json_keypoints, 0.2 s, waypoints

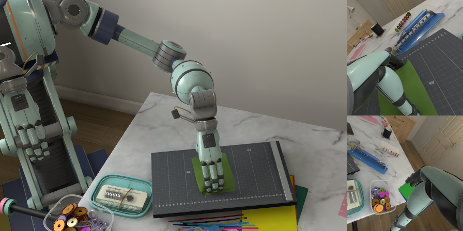R 514 11 1047, 0 0 -100, 100 0 0, 96, tips 15 -12 123, 21 106 124, 4 106 125, -13 107 122. L 622 422 807, 2 0 -100, -97 26 -1, 96, tips 15 15 121, 21 -108 123, 4 -110 123, -13 -108 121. Camera 1459 49 1891, -69 24 -68, 39 92 -8
{"right": {"points": [514.1, 10.9, 1167.4, 456.2, 10.9, 1047.3, 572.2, 10.8, 1047.4], "thumb": [14.9, -12.0, 123.1], "index": [21.1, 105.6, 124.2], "middle": [3.9, 106.3, 125.3], "ring": [-12.6, 106.7, 121.6]}, "left": {"points": [620.1, 421.7, 927.1, 565.9, 436.6, 806.2, 678.1, 406.9, 807.9], "thumb": [14.7, 15.4, 121.1], "index": [21.0, -107.8, 122.8], "middle": [3.8, -110.1, 122.9], "ring": [-12.7, -107.8, 120.9]}}

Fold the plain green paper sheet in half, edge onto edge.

{"right": {"points": [514.6, 11.3, 1167.1, 456.7, 11.2, 1047.1, 572.7, 11.1, 1047.2]}, "left": {"points": [620.4, 421.3, 925.3, 573.1, 434.3, 804.9, 669.8, 408.5, 805.7], "thumb": [15.7, -5.6, 126.1], "index": [21.0, -95.8, 126.8], "middle": [3.8, -103.1, 124.9], "ring": [-12.7, -103.7, 121.2]}}
